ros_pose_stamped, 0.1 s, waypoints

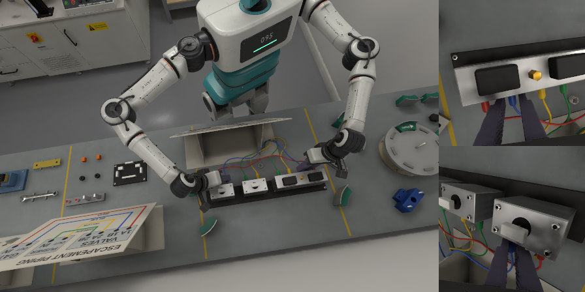R 413 -339 56, 2 55 -83, -33 -78 -53, 11. L 546 -49 55, -8 -23 -97, -37 -90 24, 23. Base. Camera 593 -418 894, -35 14 -93, 52 85 -6
right_pose: {position: {x: 0.4135, y: -0.3391, z: 0.0558}, orientation: {x: -0.944, y: 0.163, z: 0.038, w: 0.285}}
right_gripper: {position: 0.0115}
left_pose: {position: {x: 0.5459, y: -0.0489, z: 0.0553}, orientation: {x: 0.974, y: -0.193, z: -0.018, w: 0.120}}
left_gripper: {position: 0.0235}
base: {forward: 0.0000, left: 0.0000, turn_left: 0.000}

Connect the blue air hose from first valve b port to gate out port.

right_pose: {position: {x: 0.4220, y: -0.3429, z: 0.0555}, orientation: {x: -0.943, y: 0.165, z: 0.041, w: 0.285}}
right_gripper: {position: 0.0003}
left_pose: {position: {x: 0.5459, y: -0.0488, z: 0.0555}, orientation: {x: 0.974, y: -0.193, z: -0.014, w: 0.121}}
base: {forward: 0.0006, left: 0.0000, turn_left: 0.000}
